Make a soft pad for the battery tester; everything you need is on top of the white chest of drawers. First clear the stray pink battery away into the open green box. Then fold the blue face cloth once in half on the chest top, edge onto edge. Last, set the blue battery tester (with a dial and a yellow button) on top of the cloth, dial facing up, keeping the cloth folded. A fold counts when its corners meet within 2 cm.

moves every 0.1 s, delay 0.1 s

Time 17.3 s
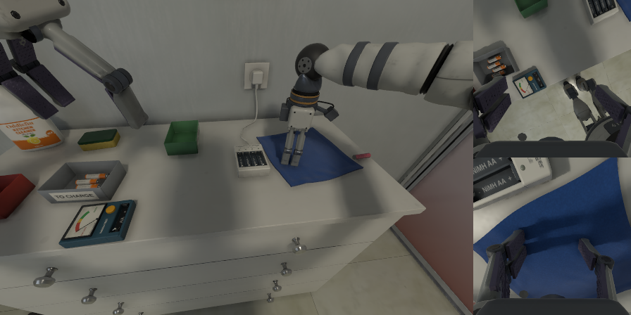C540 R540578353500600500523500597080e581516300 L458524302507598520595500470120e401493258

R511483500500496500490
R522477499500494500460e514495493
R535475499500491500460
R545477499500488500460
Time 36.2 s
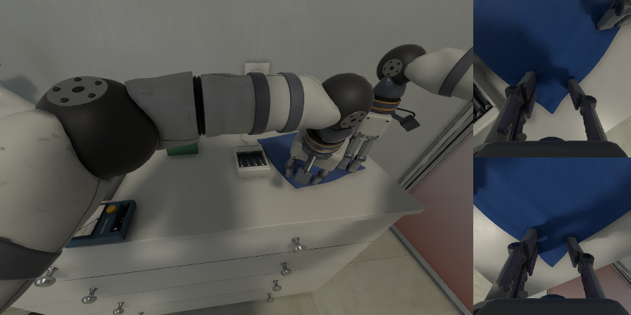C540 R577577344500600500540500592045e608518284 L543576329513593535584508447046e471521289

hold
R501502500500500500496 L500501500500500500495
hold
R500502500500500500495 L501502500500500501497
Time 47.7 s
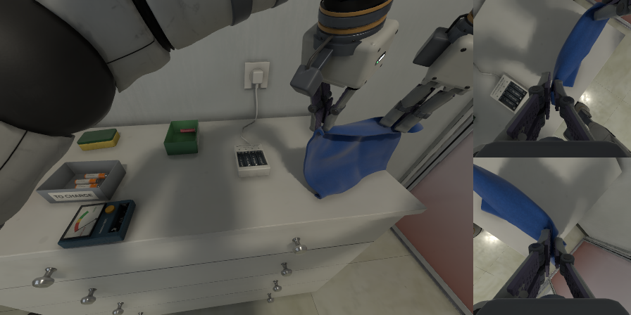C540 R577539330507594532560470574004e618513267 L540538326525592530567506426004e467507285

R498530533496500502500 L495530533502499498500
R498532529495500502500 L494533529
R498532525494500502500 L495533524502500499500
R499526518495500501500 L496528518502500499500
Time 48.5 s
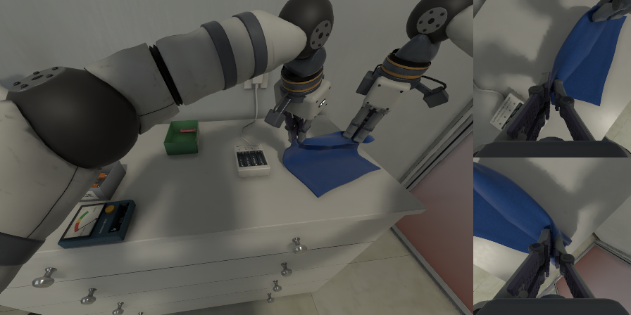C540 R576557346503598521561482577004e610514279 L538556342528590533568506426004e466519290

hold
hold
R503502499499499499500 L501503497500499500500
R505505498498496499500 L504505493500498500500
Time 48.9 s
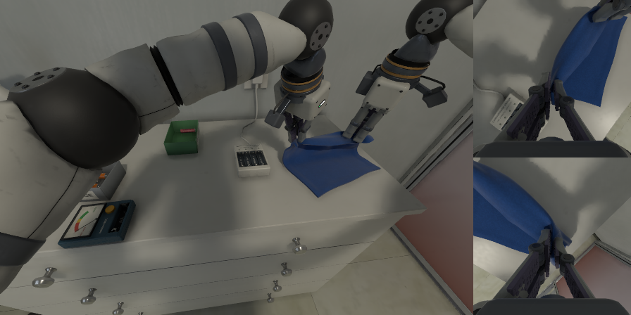C540 R575558346503598520561482577004e610514279 L538556342528590533568506427004e466519290

R509509497496493500500 L508509486500496500500
R511511496494490500500 L512512480500494499500
R513513494492488500500 L515514476500494499500
R514515494492487499500 L516515475500494499500
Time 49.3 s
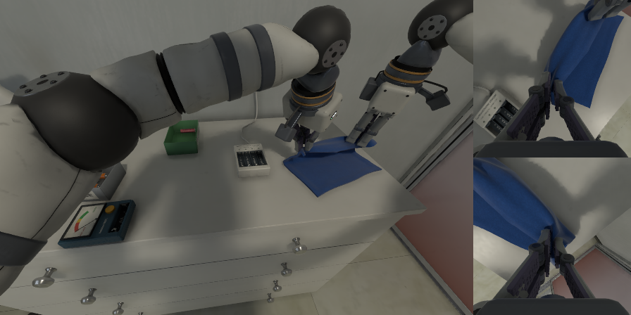C540 R579561345501599514552487584004e611515279 L542559336527590535572505431004e465520290

R514515494493487499500 L516515475500494499500
R514516494493488499500 L515516476500494499500
R512516494494490499500 L513516478499495499500
R511515495495492499500 L511516481499496499500
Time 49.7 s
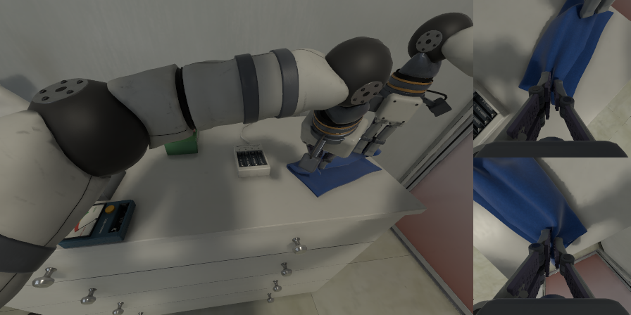C540 R583567342499600504537496593004e612517279 L549565326526589538577504437004e468521289

R508515498497494499500 L507515486499497500500
R505514500498496499500 L503514492499498500500
R503511502 L500511498
R502507502500499499500 L499508500
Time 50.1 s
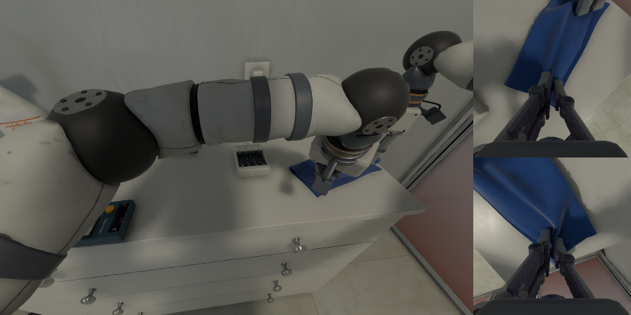C540 R585573341499600500530501595004e612519279 L552570322526589538579503439004e470524289

R502504502
hold
L498501499500499501500
hold
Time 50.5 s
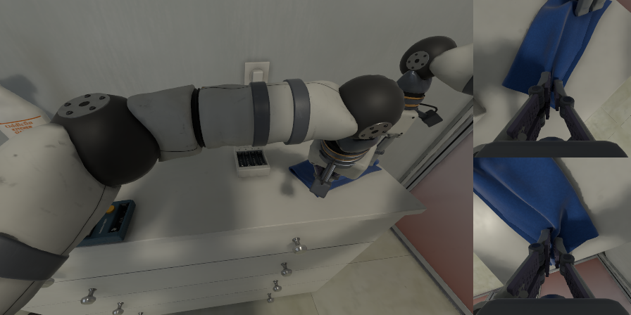C540 R586574342499600499530501595004e612520280 L552572322526589538579502439004e470525289

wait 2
L499501499
R503500500501500499540 L499501499499500501540
R504500499501500499540 L499501498499500501540
R504500498500500499540 L500501497499500501540
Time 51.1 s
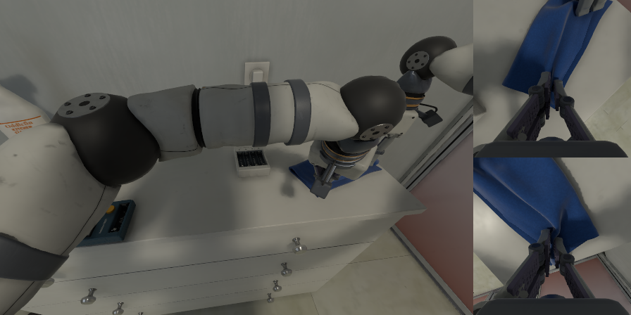C540 R586574341499600500530501595004e612520279 L552572322526589538580503440004e470524289

R503499499500500499540 L499500498500500501540
R501499499500500500536 L500499499500500500540
R500498499 L500499500
R500498500 L501498499
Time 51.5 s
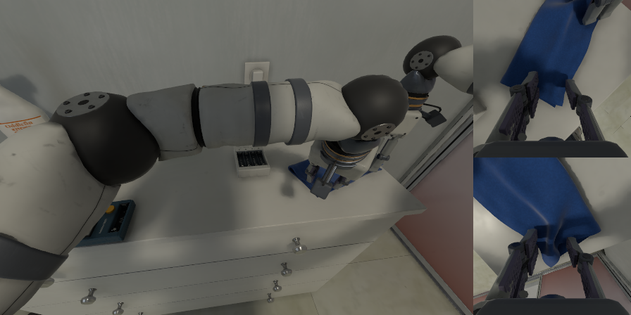C540 R587574341500600500530500595045e613520279 L551571321525589538580503440045e470524289

R500496500 L500496499
R500493500 L498493499
R500486500 L494487498
R500480500 L491480496
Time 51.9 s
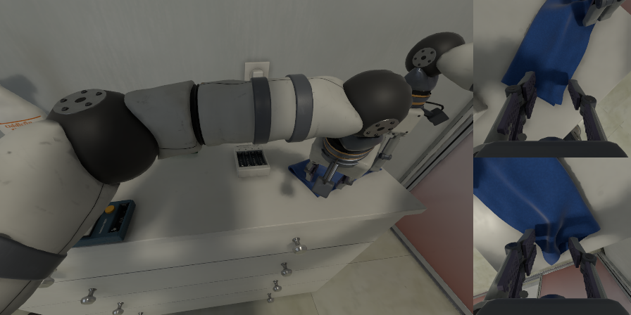C540 R587572341500600500530500595050e613519278 L551570321526589538580503440049e470523289

R499475500 L489475495
R500474500e496494503 L489475494
R500479500 L491479495
R500487500 L494486497
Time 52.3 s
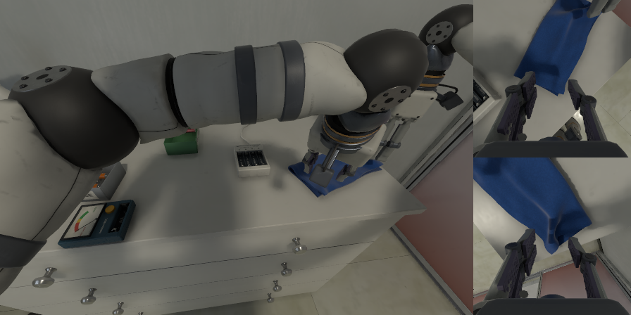C540 R587563341500600500530500595050e612516279 L547561319526589538580503440049e466518289

R500494500 L497493498
hold
L500500500
hold
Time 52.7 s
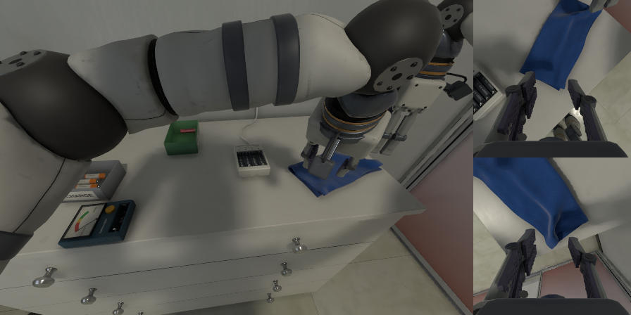C540 R587559341500600500530500595050e611516279 L546557318526589538580503440049e464516289

hold
R498504501500500500488
R496508501
R493516501
R491522502
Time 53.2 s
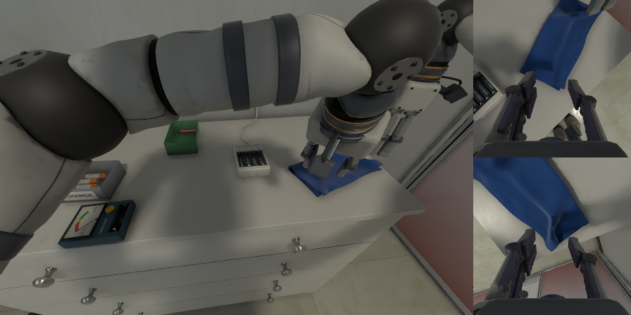C540 R586561341500600500530500595050e611516280 L546557318526589538580503440049e465516289

R491525502
R493523502
R495520501
R498516500
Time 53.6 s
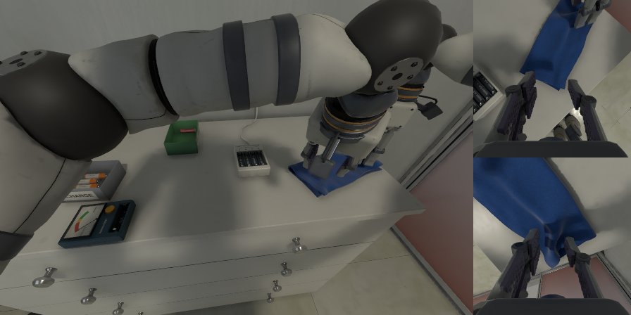C540 R582571342500600499530501595038e611518281 L546557318526589538580503440049e465516289

R499512500
R500507500500500500507
R500503500
hold
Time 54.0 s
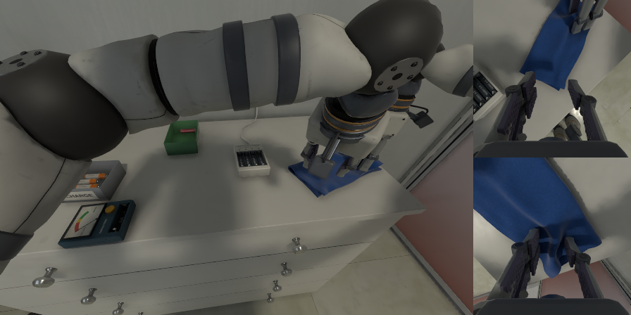C540 R582575342500600499530501595038e611520281 L546557318526589538580503440049e465516289

hold
hold
hold
R500501501501500500508
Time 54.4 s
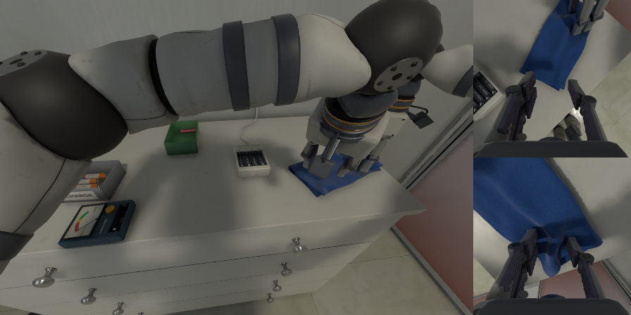C540 R582575342500600499530501595045e611520281 L546557318526589538580503440049e465516289

hold
R501501501500500500507
R501501502
hold
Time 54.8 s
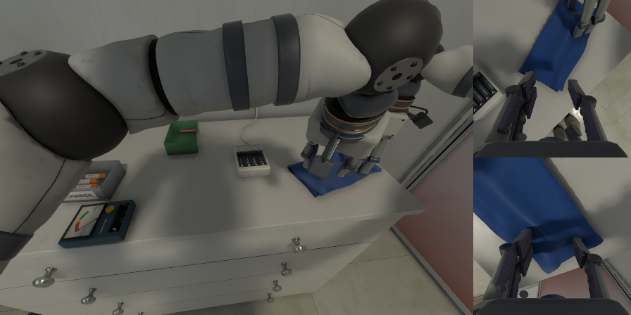C540 R582575342500600500530500595060e611520281 L546557318526589538580503440049e465516289

R500501502
R501500502
R501497502
R500493500
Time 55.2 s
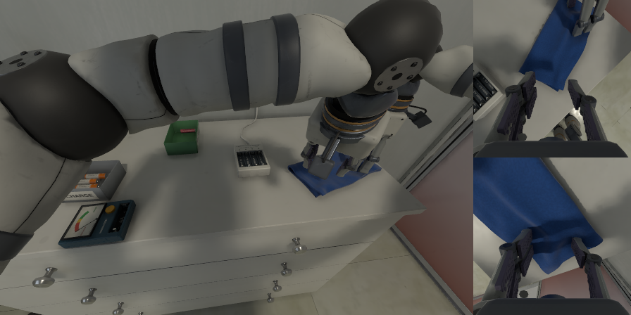C540 R582575343500600500530500595060e610520281 L546557318526589538580503440049e465516289

R500485499
R500477499
R500471498
R500470497e498492499
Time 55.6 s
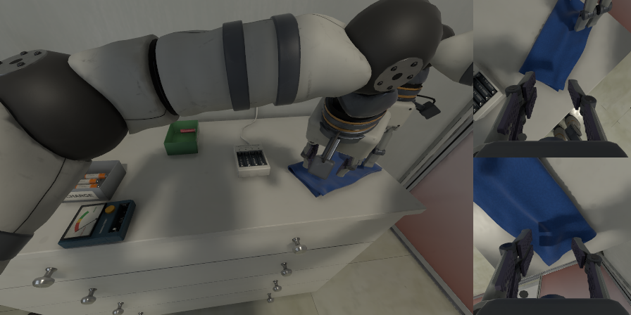C540 R582568343500600500530500595060e610518281 L546557318526589538580503440049e465516289

R500476497e498496501
R500484499e498496500
R500492500
hold
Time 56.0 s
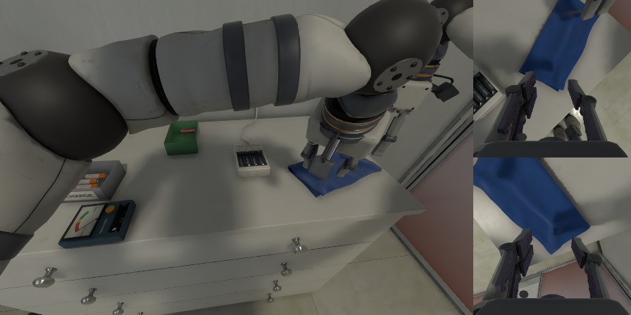C540 R582560342500600500530500595060e609515281 L546557318526589538580503440049e465516289

hold
hold
R493500497500499501540 L493499499500499500500
R484498495500498502540 L484497498499497500500
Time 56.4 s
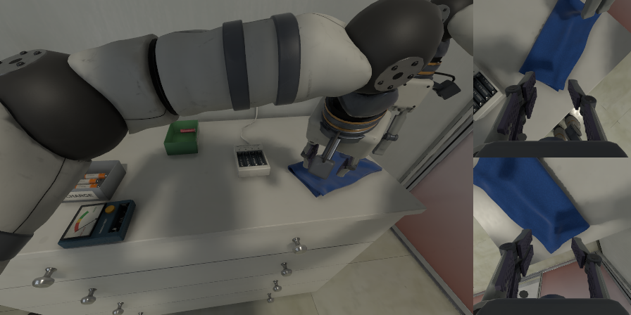C540 R582559342500600500530500595060e609515281 L546557318526589538580503440049e465516289

R469496491500497503540 L469493497499495500500e475500505
R458495488500496504540 L457491496498493500500
R450496485500495506540e495497504 L449491495498491500500
R446496484500495507527e493498506 L445491494497490501500
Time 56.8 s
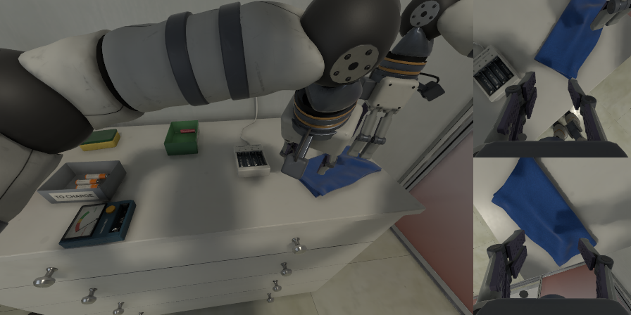C540 R569558338496600500526501597091e608514282 L532555317523589539584501446049e455516291

R444496483500495507500e490498509 L444492493497490501500
R444497483500495507500 L443494494497490501500
R444499483500494507500 L442495494497490501500
R444500484500494507500 L443497494497490501500
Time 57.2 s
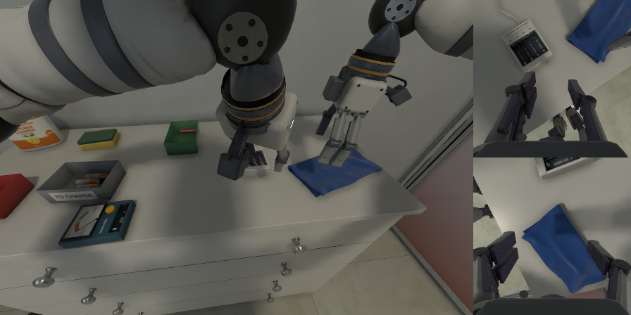C540 R547557331487599501519502598106e604512285 L510551314518590539591500458049e436515290

R444500483500495507500 L443498494497490501500
R444500483500495507500e479498515 L443497493497490501500
R444499483500494507500 L443496493497490502500
R444500483500494508500 L442495494496490501500e458505477
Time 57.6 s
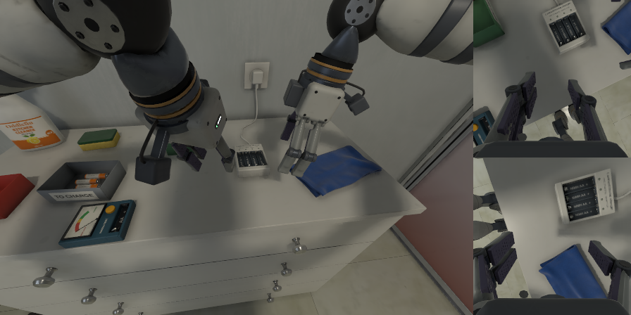C540 R525557324480598500511503599106e596509290 L487550311513591539595499470049e417515284

R444500484500495508500 L443494494496490501500e459507475
R444500484500495507500 L443494493497490501500e462503471
R443500483500494507500 L443494493497490502500e461497465
R443499483500494507500 L443494493497490501500e465497461
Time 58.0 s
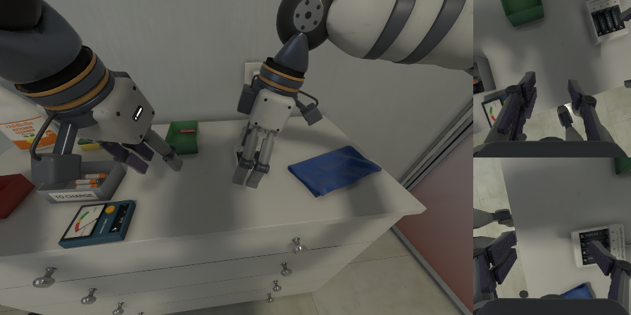C540 R503557317471596498504503600106e585507296 L465548308508593537599498483049e400517273

R444499483501495508500 L443492494497490501500e468501462
R444501483501495508500 L442494494497490501500e472508464
R444500484501495508500 L443493494498490501500
R444501484500495507500 L443494493498490501500
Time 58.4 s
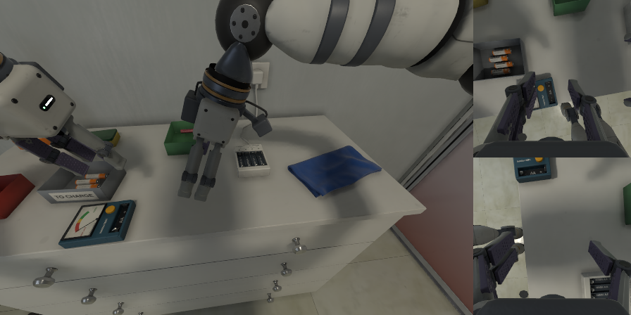C540 R480556310463593496496502600106e570506300 L442545305503594534600498496049e387518258

R444501484500495507500 L443492493498490501500
R444503483501494507500e459507503 L442493493497490501500
R446504484501495507500 L443493494497490501500
R451504486501496507500 L443494493497490501500
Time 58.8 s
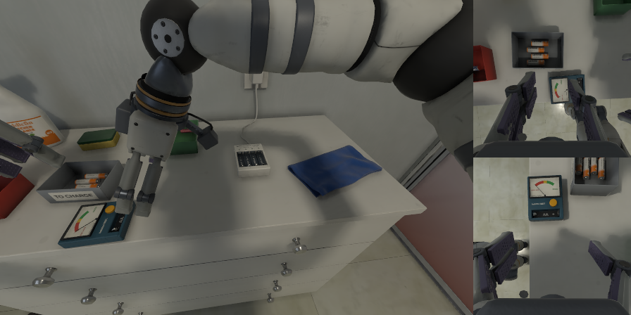C540 R458557304456590493488502599106e553507302 L419542303499595532600498510049e380521244

R462503489500497506500 L443494493498490501500
R475502493500497504500 L442493493498490501500
R487501497 L443493494498490501500
R495500499501500502500 L443494493498490501500
